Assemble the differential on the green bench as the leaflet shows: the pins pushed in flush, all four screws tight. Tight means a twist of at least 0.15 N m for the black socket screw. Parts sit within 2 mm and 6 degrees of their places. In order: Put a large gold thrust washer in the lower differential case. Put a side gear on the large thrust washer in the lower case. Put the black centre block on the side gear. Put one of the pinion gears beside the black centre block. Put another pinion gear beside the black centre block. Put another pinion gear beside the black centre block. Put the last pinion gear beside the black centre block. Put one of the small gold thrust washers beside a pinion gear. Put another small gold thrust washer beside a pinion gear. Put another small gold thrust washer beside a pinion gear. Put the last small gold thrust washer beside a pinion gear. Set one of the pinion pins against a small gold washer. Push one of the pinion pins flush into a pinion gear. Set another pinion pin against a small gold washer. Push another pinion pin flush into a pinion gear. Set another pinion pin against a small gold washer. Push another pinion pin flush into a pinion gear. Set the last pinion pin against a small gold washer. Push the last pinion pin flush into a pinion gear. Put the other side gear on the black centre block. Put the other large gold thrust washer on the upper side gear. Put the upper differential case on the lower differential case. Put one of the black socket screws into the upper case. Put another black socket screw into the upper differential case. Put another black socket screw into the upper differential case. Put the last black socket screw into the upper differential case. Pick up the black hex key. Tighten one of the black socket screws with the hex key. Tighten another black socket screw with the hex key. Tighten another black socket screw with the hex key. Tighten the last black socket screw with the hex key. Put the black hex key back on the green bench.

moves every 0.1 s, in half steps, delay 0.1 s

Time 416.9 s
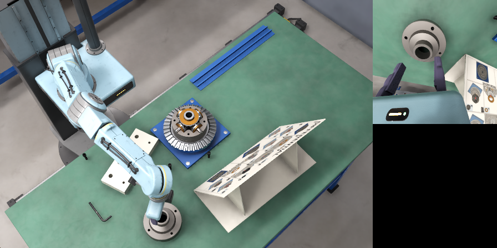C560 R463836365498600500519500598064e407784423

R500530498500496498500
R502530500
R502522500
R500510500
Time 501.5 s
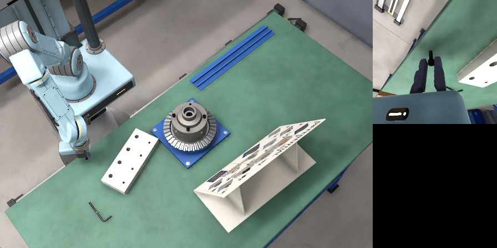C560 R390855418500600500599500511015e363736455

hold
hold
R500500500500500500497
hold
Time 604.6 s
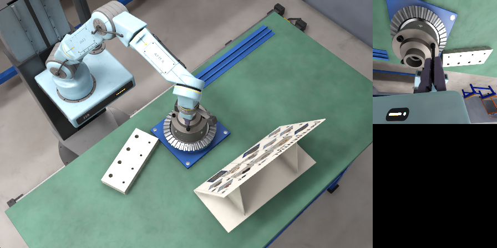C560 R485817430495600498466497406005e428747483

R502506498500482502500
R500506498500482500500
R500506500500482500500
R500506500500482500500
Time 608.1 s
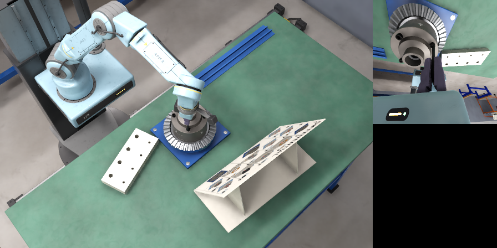C560 R485817431495600499465497406005e428747484

R500504502500514500500
R502504502500508500500
R500502500
hold
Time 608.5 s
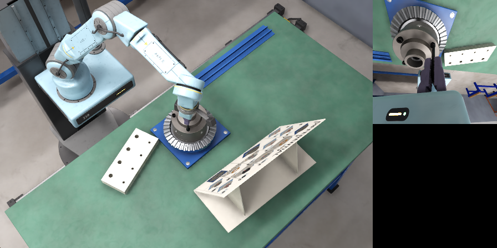C560 R485817431495600499459497409005e428747484

R500500500
hold
R502500502
R504500502
R502500502
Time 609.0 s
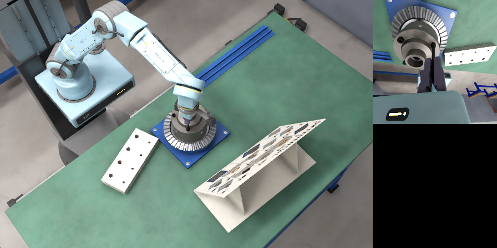C560 R485817431495600499459497409005e428747484

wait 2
R500500500
hold
R500502500
R500504500
R500506500
R500508500500496500500
R500506500500488500500
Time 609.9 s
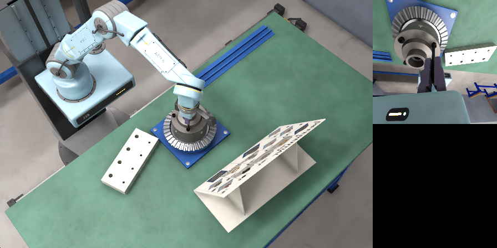C560 R485817431495600499460497408005e428747484

R500506498502482500500
R500506498502482500500
R500506498500482500500
R500506500498482502500
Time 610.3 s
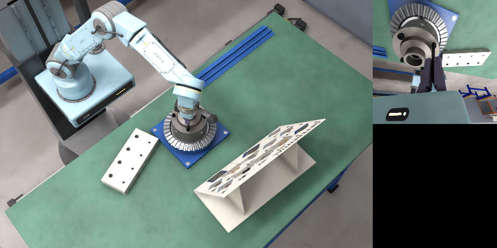C560 R485817431495600499471498404005e428747484

R500506500500482502500
R500506500500480500500
R500500500500508500500
hold
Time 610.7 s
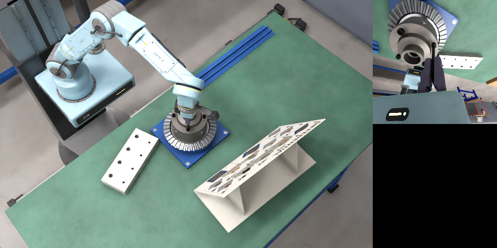C560 R485817431495600499478498403005e427747484

hold
hold
hold
R500502500
R500504500
R500506500
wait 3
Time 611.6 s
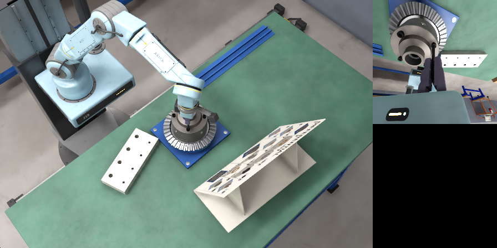C560 R485817431495600499476497403005e428747484

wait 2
R502504500
hold
R502506498
R500506496
R498506498
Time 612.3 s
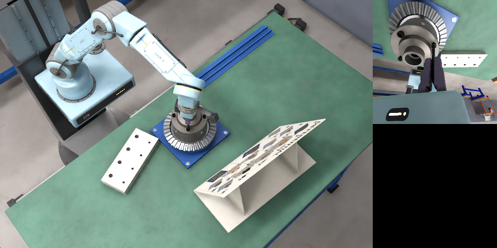C560 R485817431495600499476498403005e428747483

hold
R498504500
hold
R496506502
R498506502
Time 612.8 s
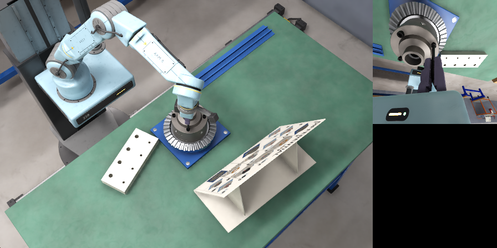C560 R485817431496600499475498403005e427747484

R500504504
R500504500
hold
R500506500
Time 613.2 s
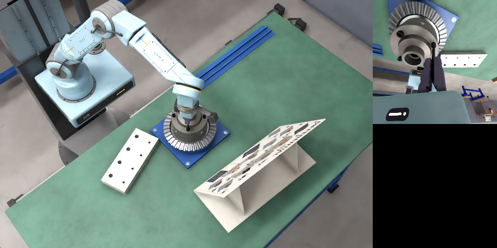C560 R485817431495600498475497403005e427747484

R500508500
hold
R502506502
R504506502
R506506502
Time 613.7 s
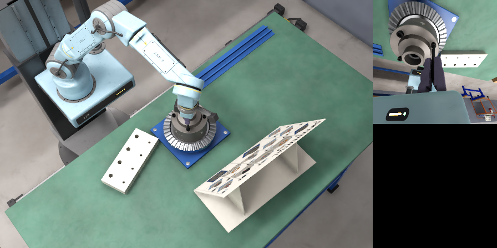C560 R485817431495600498475497403005e428747484

R506506502
R506506502
R508506501
hold
